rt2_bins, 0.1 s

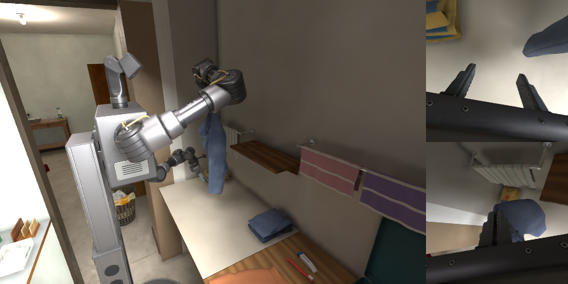R 524 111 679, 42 61 -67, 51 -77 -38, 3. L 503 290 151, 36 -9 -93, -24 -97 0, 71. Base. Camera 22 -957 874, 40 86 -33, 90 -44 -5

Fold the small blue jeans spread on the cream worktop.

0 128 128 128 128 128 128 244 128 128 128 128 128 128 91 128 128 128
